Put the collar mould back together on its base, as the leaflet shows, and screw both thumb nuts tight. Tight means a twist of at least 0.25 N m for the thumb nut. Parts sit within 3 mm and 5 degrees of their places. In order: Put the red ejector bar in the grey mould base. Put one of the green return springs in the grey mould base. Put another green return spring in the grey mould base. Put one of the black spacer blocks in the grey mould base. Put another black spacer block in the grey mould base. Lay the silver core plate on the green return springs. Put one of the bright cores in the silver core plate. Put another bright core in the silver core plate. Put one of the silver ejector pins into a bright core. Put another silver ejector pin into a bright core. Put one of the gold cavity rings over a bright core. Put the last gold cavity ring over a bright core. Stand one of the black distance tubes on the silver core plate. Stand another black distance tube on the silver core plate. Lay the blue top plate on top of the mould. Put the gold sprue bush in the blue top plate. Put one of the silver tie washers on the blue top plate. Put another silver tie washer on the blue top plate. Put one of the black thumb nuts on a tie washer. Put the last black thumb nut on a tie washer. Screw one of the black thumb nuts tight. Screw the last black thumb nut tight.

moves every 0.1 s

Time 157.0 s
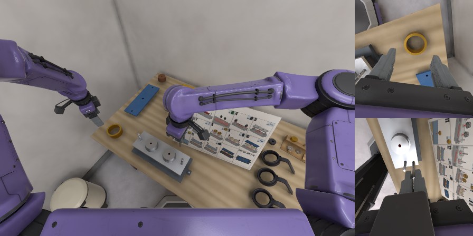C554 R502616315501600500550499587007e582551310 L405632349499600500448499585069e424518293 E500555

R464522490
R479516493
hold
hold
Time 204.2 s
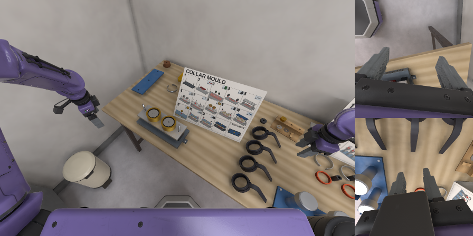C554 R631633310499600500532500595036e633568226 L405631349500600501447500585092e422517291 E500555

R568508477500493500500
R567509478500493500500
R567511478500493500500
R566513479500493499500
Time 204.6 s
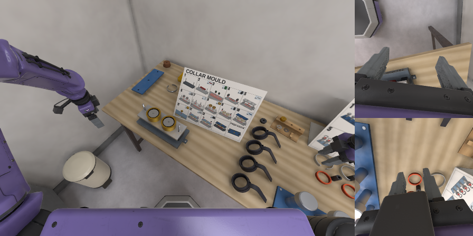C554 R653636303499600500524500597036e632569222 L405631349500600501447500585092e422517291 E500555

R566516479500493499500
R565520479500492499500
R561525480500492499500
R556531482500493499500
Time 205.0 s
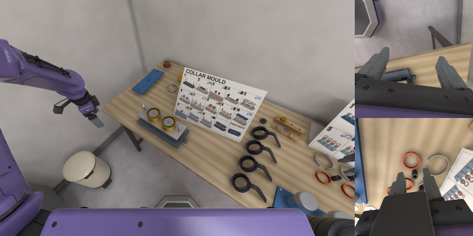C554 R672641296499600500517500599036e633571225 L405631349500600501447500585092e422517291 E500555

R545535486500494499500
R531535491500495499500
R517527496
R507516499501498498500
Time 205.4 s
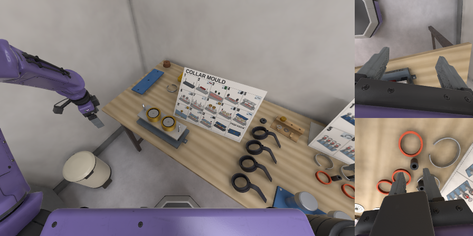C554 R687652292498600500510500599036e634572233 L404631349500600501447500585092e422517291 E500555

hold
hold
hold
hold
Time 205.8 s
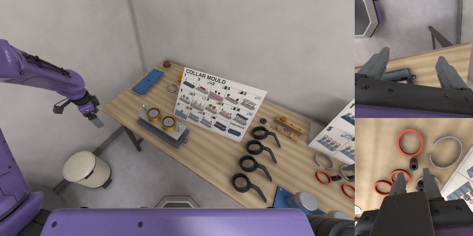C554 R688655292500600501509499600036e634572234 L405631349500600501447500585092e422517291 E500555

R500509500499500500500
R500517500
R499526500
R499529500
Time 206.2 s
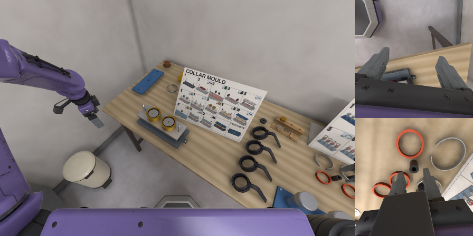C554 R688660292500600500509500600036e634572236 L405631349500600501447500585092e422517291 E500555

R499529500
R500527500
R500520500
R501514500
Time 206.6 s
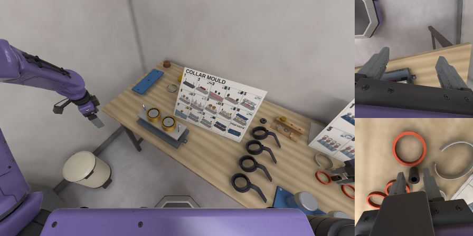C554 R688669292500600500509500600036e634572242 L405631349500600501447500585092e422517291 E500555

hold
R500502500
hold
hold
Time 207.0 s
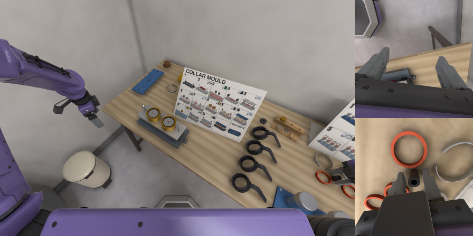C554 R688671292500600500509500600036e634573243 L405631349500600501447500585092e422517291 E500555

hold
R500500500500500500464
hold
hold
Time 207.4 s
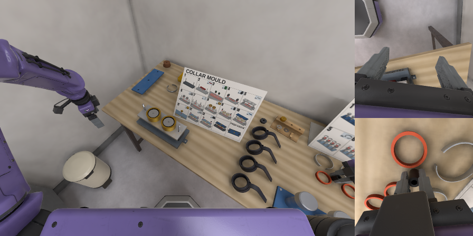C554 R688670292500600500509500600021e634573243 L405631349500600501447500585092e422517291 E500555

hold
R500499500
R500492500
R499484500
R497473501
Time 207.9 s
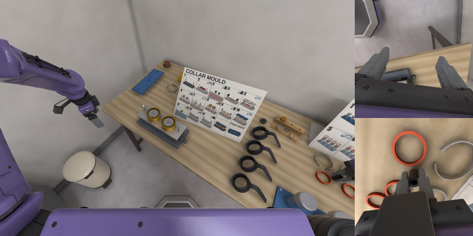C554 R687668292500600500509500600021e634572241 L404631349500600501447500585092e422517291 E500555

R493465502500501500500
R484456504500502500500
R474451508
R461451511500502500500
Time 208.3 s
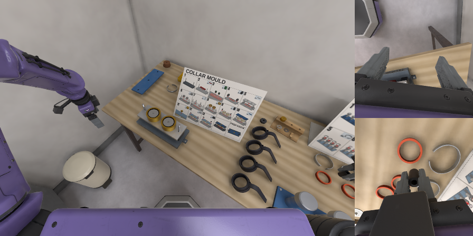C554 R682654293500600500511500599021e633572231 L404631349500600501447500585092e422517291 E500555

R452456514499502501500
R444463516499503501500
R440469518
R437475519500503501500
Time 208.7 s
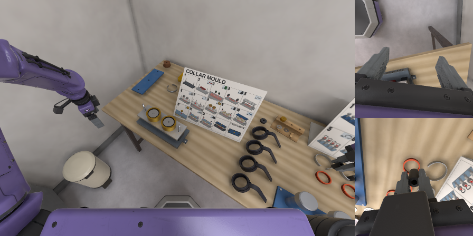C554 R664641299501600500514500599021e632571223 L405631349500600501447500585092e422517291 E500555

R435479519
R434483519500503501500
R433485520
R432488520499502501500
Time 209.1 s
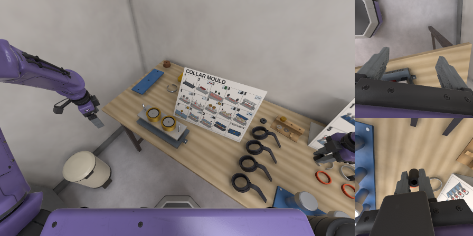C554 R643635305501600500516499599021e631569222 L405631349500600501447500585092e422517292 E500555

R432490520499502501500
R431491520499503501500
R431492520
R432493520500502501500
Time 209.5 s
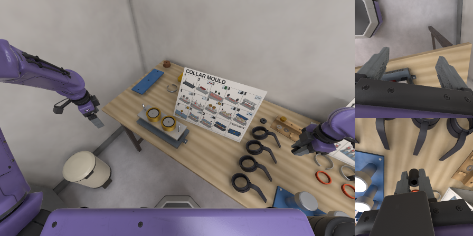C554 R621632311501600500519500598021e633568228 L405631349500600501447500585092e422517291 E500555

R433494520500502501500
R437496518500502501500
R442497517500502501500
R449497514500502501500
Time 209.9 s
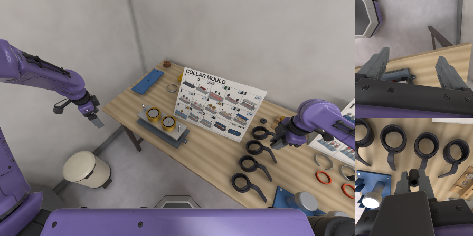C554 R600631317500600499522501598021e635568240 L405631349500600501447500585092e422517291 E500555

R454497514
R451497514500502500500
R446498516501502500500
R439498518501503500500
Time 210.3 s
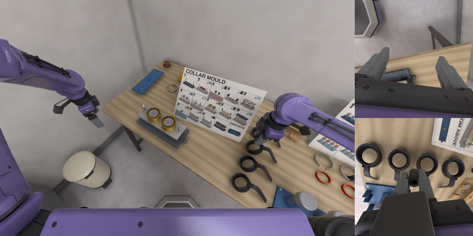C554 R583630322500600500524500597021e634568253 L404631349500600501447499585092e422517291 E500555

R435498519
R433498520500502501500
R433498520500502501500e475500563
R433498520500503501500e469500562
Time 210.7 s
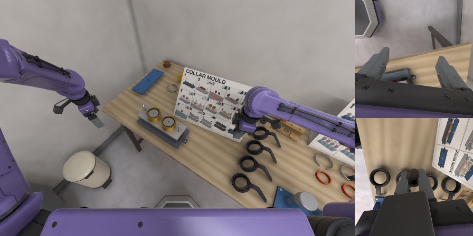C554 R562629328500600500527500596021e628567273 L405631349500600501447499585092e422517291 E500555

R433498519e464500560
R433498520500503501500e459499556
R433499520e455499553
R433500520501503500500e451500549
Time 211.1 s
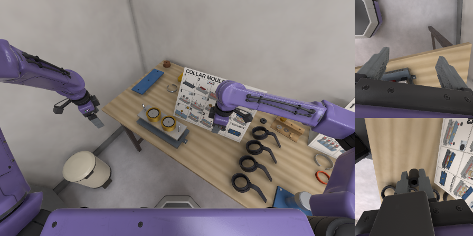C554 R539629335500600499530501596021e615568293 L405631349500600501447499585092e422517291 E500555

R433500520
R433501520501503500500
R434502520e442501535
R437504519501502501500e443503529
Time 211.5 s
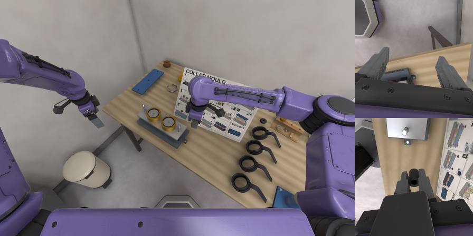C554 R520630340501600499532501595021e596567307 L405631349500600501447499585092e422517291 E500555

R442506517501502501500e447505522
R456510513e460507514
R470512509
R485510505500501501500
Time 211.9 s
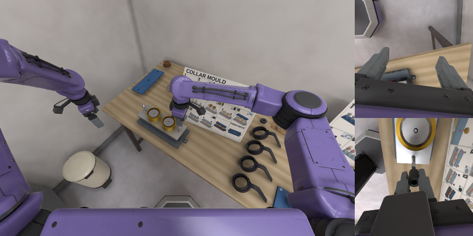C554 R503633345501600500534500594021e581568313 L405631349500600501447500585092e423517291 E500555

R495506503
hold
hold
hold
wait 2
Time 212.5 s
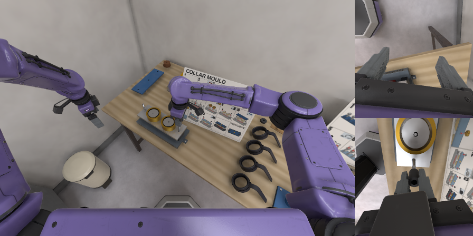C554 R502634346500600499534501594021e579569313 L405631349500600501447500585092e422517291 E500555

R500501500
R500502499
R500504499
R500504499
R500505500
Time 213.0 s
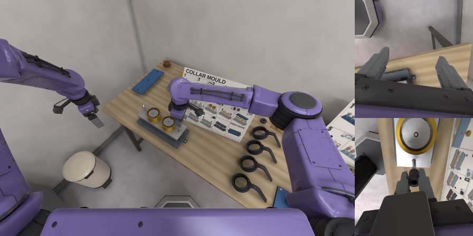C554 R502635345500600499534501594021e579570313 L405631349500600501447500585092e422517291 E500555

R500505500
R500505500
R500504500
hold
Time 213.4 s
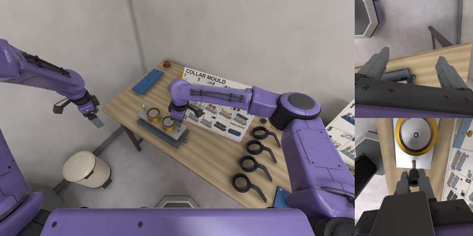C554 R502637346500600499534501594021e579571313 L405631349500600501447500585092e422517291 E500555

hold
hold
R500510499
R500521499e499514499
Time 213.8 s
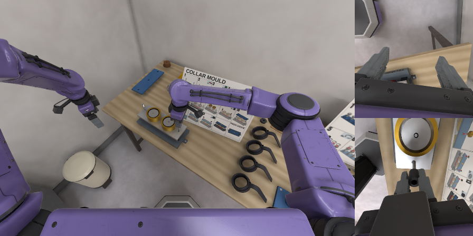C554 R502637346500600499534501594021e579571313 L405631349500600501447500585092e422517291 E500555

R500532499
R501535500
R500531500
R501523500
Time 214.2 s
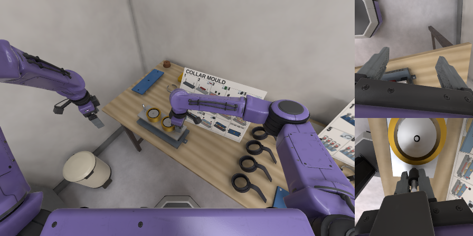C554 R502650345500600499534501594021e577577313 L405632349500600501447500585092e422517291 E500555

R500513500
hold
R500501500
hold
hold
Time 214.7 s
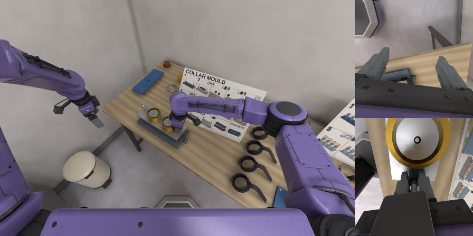C554 R502652346500600500534500594021e577579313 L405631349500600501447499585092e422517292 E500555

R500501500500500500514 L497500491499499500500
R500499500500500500513 L494499481
R500492500e501500500 L490499469500497500500
R500481500 L489499463500497500500
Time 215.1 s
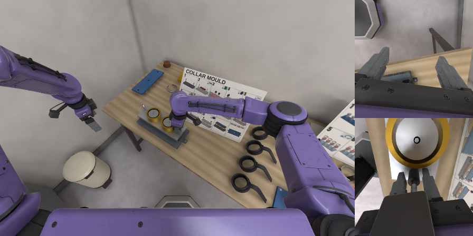C554 R502651345500600499534501594034e577579312 L403631342500600500446500584092e421515289 E500555

R500469499 L489499463500497500500
R501462499 L491499468499498500500
R505463498500501500500e508480500 L494499480
R512469497500502500500e515485497 L497500490499499500500
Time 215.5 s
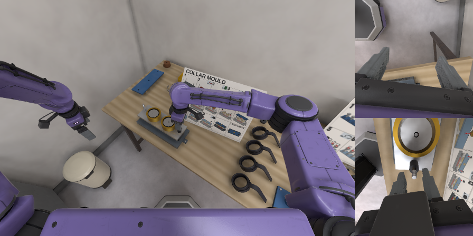C554 R502640346500600500535500594034e579573313 L400631333500600500444500583092e420511284 E500555

R527477494500504500500
R542483490500506500500
R556488486500508500500e552490479
R563492483499508500500e558494472
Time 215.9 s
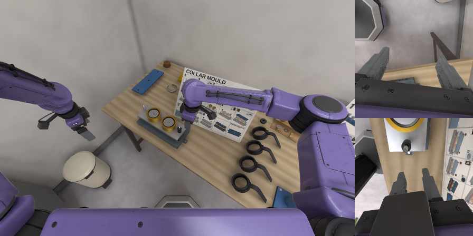C554 R516633342499600501541500591034e591569309 L400631332500600500444501583092e419511283 E500555

R567494482499509500500e559497466
R568496482499509500500e556497461
R568497482499509499500e554498457
R568498482500509499500e549498452
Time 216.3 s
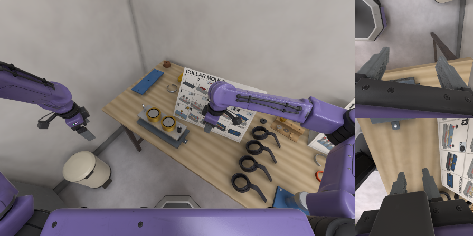C554 R536632337499600500549500587034e610568297 L400631333500600500444501583092e419511283 E500555

R568499482500509499500e545499449
R568499482499509499500e541500446
R567500483499508499500
R564500483499508499500
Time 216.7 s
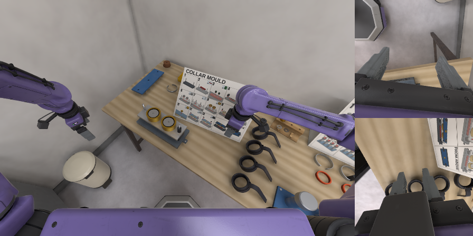C554 R561631331499600501558500581034e624567280 L400631333500600500444501583092e419511283 E500555

R554500486499507499500
R542500488499506499500
R526500493
hold
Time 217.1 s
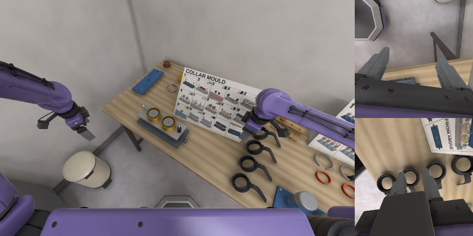C554 R573631328500600500563500577034e630567266 L400631333500600500444500583092e419511283 E500555

R504501499500500500500
hold
hold
hold
B503500497
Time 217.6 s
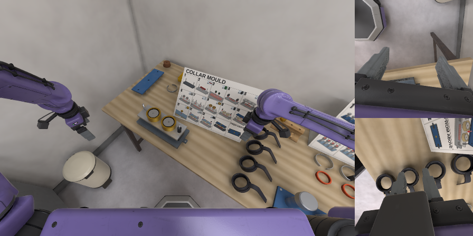C554 R575631327500600500563500577034e631568265 L400631333500600500444501583092e420511283 E500555

B511500487
B522499473
R502501503 B534499459
L503502505 B545498448
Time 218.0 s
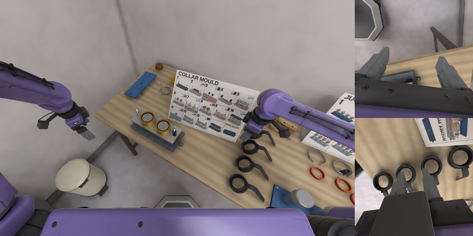C553 R575631328500600501563499577034e632568267 L400631333501600500444500583092e421511288 E500555

R502502503 B554497438
R501501501500501500500 L502501503 B561496428
B564496424
B565496421
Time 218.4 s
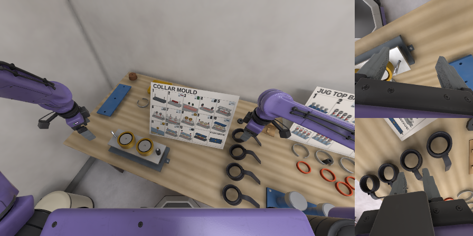C554 R575631327500600501564500577034e632568265 L400631333501600500444501583092e420511283 E500555

B563496422
B560496426
R501500499 B553497434
B544498445
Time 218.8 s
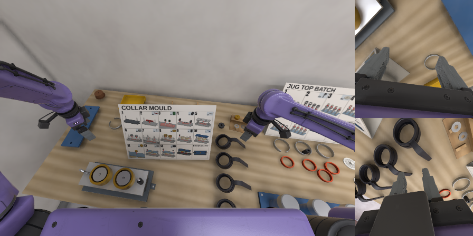C554 R575631327500600500564500577034e631567264 L400631332500600499444501583092e420511283 E500555

R500499498 B534498459
L499498496501500500500 B522499472
B510499488
R498498498 L497499496
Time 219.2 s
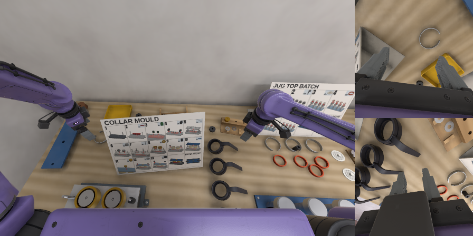C554 R575631327500600500564500577034e631567264 L400631332500600499444501583092e419511282 E500555

hold
hold
hold
hold
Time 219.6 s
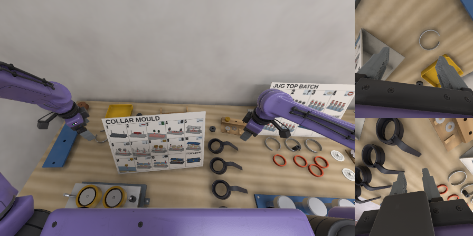C554 R575631328500600501564499577034e631568266 L400631333500600500444500583092e420511284 E500555

L501500501
hold
hold
hold
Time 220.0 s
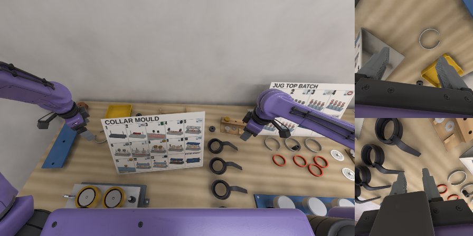C554 R575631327500600501564500577034e631567265 L400631333500600500444500583092e420511283 E500555

hold
hold
R511501500 B500500500
R524502500
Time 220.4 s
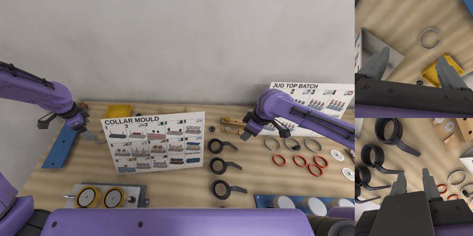C554 R575631327500600501564500577034e631567265 L400631333500600500444500583092e419511283 E500555

R541504501
R553506501
R563508502
R567509501
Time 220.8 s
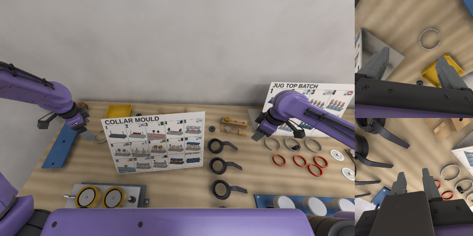C554 R591633328499600501564500577034e633568256 L400631333500600500444500583092e419511283 E500555

R569509501
R568509501
R568510502
R568511502
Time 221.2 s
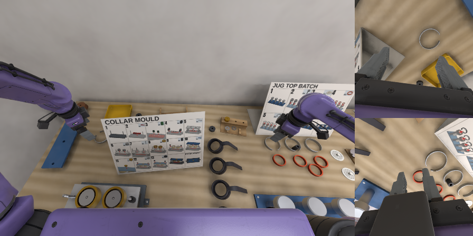C554 R611635329499600501564500577034e634569248 L400631333500600500444500583092e419511283 E500555

R568513502
R568514501
R567517501
R566520501
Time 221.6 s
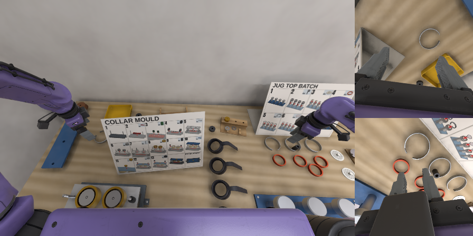C554 R633640329499600500564500577034e634569247 L400631333500600500444500583092e419511283 E500555

R562524502500500499500
R556527502
R542529502
R528527501
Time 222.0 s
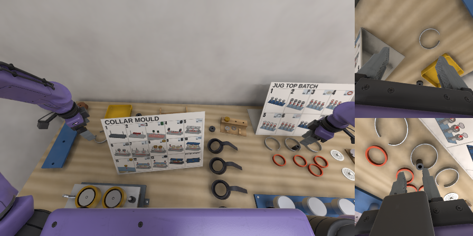C554 R653648330499600500564501577034e634570253 L400631333500600500444500583092e419511283 E500555

R514519501
hold
R500503501
hold
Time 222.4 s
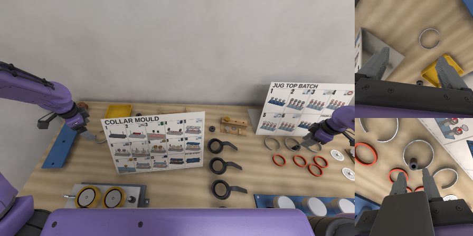C554 R659654330500600500564500577034e633570255 L400631333500600500444500583092e419511283 E500555

hold
hold
R500502500500503500500
R500503500500507500500
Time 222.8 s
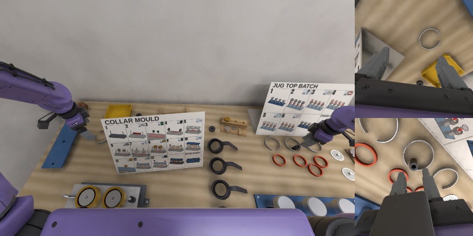C554 R659654330500600500565500576034e633570255 L400631333500600500444500583092e419511283 E500555

R500506499500512500500
R500508499500515500500
R500509499500517500500
R500510500500516500500
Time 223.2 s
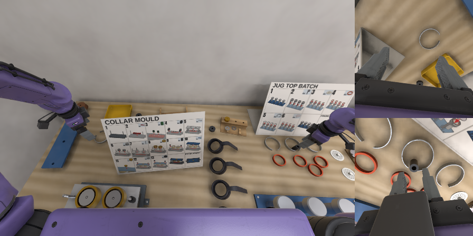C554 R659657330500600500577500564034e633571256 L400631333500600500444500583092e419511283 E500555

R500515500500511500500
R500522500500506500500
R500527500
R500528499e497509512
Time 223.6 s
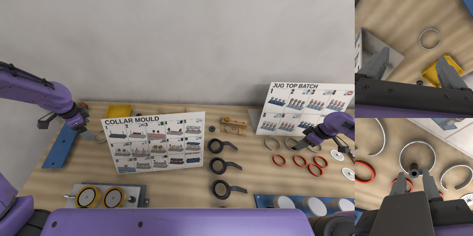C554 R659664330500600500582500558034e633572259 L400631333500600500444500583092e420511283 E500555

R500523500e497508508
R500516499
R500508500
hold
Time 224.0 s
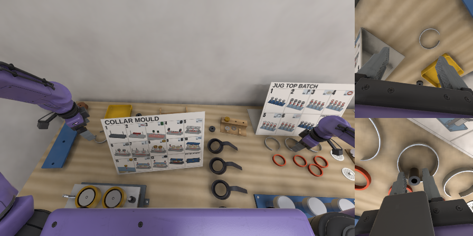C554 R659670330500600500582500558034e632574261 L400631333500600500444500583092e419511283 E500555

hold
hold
R500500500500500500466
hold
hold
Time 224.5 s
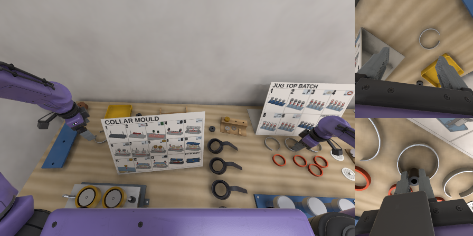C554 R659670330500600500582500558021e632574261 L400631333500600500444500583092e419511283 E500555

hold
R500496500
R500488500
R500476500
R499463500
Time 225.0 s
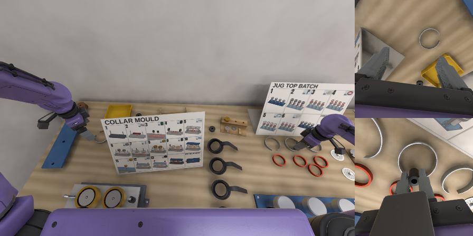C554 R659667330500600500582500558021e632573260 L400631333500600500444500583092e419511283 E500555

R499450500
R499440500
R500434499
R500432500
